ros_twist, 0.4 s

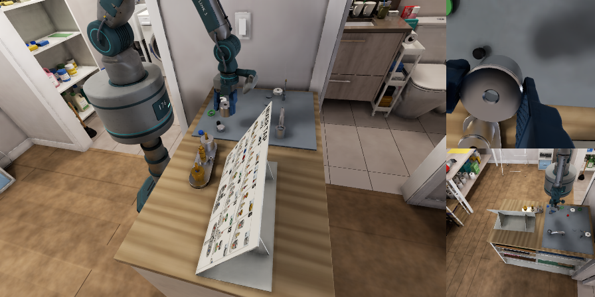R 506 -47 105, 0 1 -100, 98 -22 0, 55. Base. Camera 694 -761 615, -23 68 -70, 97 24 -8

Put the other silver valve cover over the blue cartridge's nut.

twist: {linear: {x: -0.055, y: -0.083, z: 0.037}, angular: {x: -0.01, y: -0.01, z: -0.54}}
gripper: {position: 0.045}
cmd_vel: {linear: {x: 0.000, y: 0.000}, angular: {z: 0.000}}
